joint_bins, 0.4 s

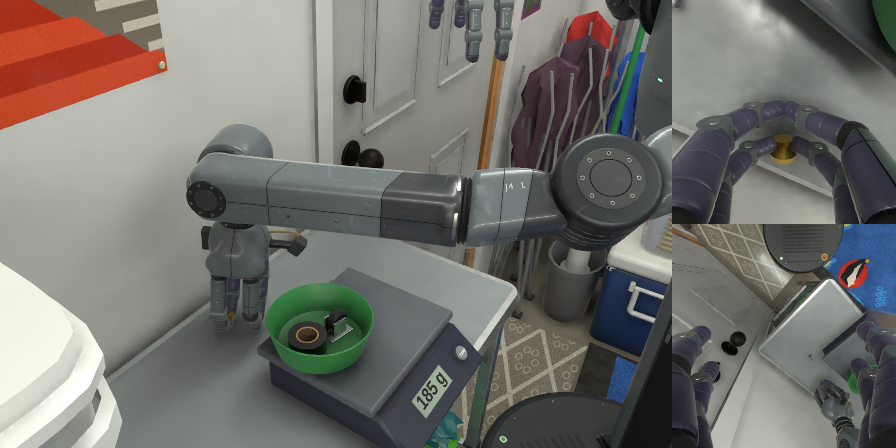R joints -5 138 28 120 -40 80 130, 428 -155 383, 0 0 -100, 0 100 0, 151, tips 22 -87 176, 22 87 176, -22 87 176, -22 -87 176. L joints 69 4 -52 33 -132 86 98, 808 29 27, 6 -1 -100, 24 97 0, 0, tips 22 6 175, 22 -8 175, -22 -16 175, -22 16 175. Torso joints 754. Camera 780 714 636, -14 -82 -55, -99 17 0

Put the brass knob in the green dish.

127 129 128 127 128 128 128 255 128 128 128 128 128 128 128 128 128 128 128 128 129 128 125 127 130 128 128 0 128 128 128 128 128 128 128 128 128 128 128 128 128
